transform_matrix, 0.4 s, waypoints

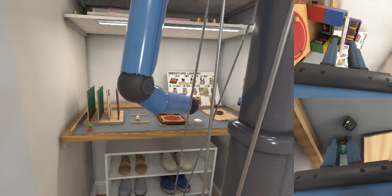R 395 -400 21, 0 0 -100, 2 100 0, 20. L 425 47 122, 99 -1 -17, 17 -1 99, 27. Base. Camera -384 322 328, 96 -15 -22, -15 -99 2
right matrix: -1.000 0.019 0.001 0.395 0.019 1.000 -0.002 -0.400 -0.001 -0.002 -1.000 0.021; gripper: 0.020
left matrix: 0.008 0.169 0.986 0.425 1.000 -0.008 -0.007 0.047 0.007 0.986 -0.169 0.122; gripper: 0.027
base: 0.000 0.000 0.000

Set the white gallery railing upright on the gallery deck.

right matrix: -1.000 0.019 0.001 0.395 0.019 1.000 -0.003 -0.401 -0.001 -0.003 -1.000 0.021; gripper: 0.017
left matrix: 0.007 0.169 0.986 0.429 1.000 -0.007 -0.006 0.047 0.006 0.986 -0.169 0.122
base: 0.001 0.000 0.001
